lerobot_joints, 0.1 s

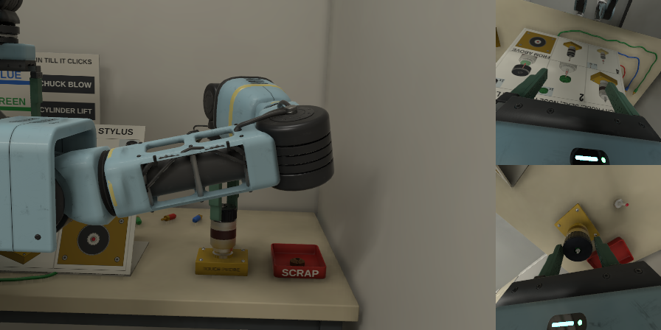R joints 27 101 12 114 104 -96 140, 384 -473 1018, 0 -1 -100, 91 -41 0, 58. L joints 154 2 -80 84 -54 102 -90, 360 -65 1196, 0 0 -100, 0 100 0, 110. Torso joints 389. Base. Camera -581 -514 1289, 98 0 -18, 0 -100 4
{"right_j1.pos": 27.1, "right_j2.pos": 100.9, "right_j3.pos": 12.3, "right_j4.pos": 113.8, "right_j5.pos": 104.1, "right_j6.pos": -96.1, "right_j7.pos": 140.1, "right_grip.pos": 53, "left_j1.pos": 154.3, "left_j2.pos": 1.5, "left_j3.pos": -80.2, "left_j4.pos": 83.9, "left_j5.pos": -54.3, "left_j6.pos": 102.4, "left_j7.pos": -90.4, "left_grip.pos": 100, "t1.pos": 389.3, "forward.pos": 0.0, "left.pos": 0.0, "turn_left.pos": 0.0}

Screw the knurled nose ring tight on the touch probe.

{"right_j1.pos": 26.3, "right_j2.pos": 99.7, "right_j3.pos": 13.9, "right_j4.pos": 113.5, "right_j5.pos": 103.8, "right_j6.pos": -97.1, "right_j7.pos": 111.7, "right_grip.pos": 52, "left_j1.pos": 154.3, "left_j2.pos": 1.5, "left_j3.pos": -80.2, "left_j4.pos": 83.8, "left_j5.pos": -54.3, "left_j6.pos": 102.4, "left_j7.pos": -90.3, "left_grip.pos": 100, "t1.pos": 389.3, "forward.pos": 0.1, "left.pos": 0.0, "turn_left.pos": 0.0}
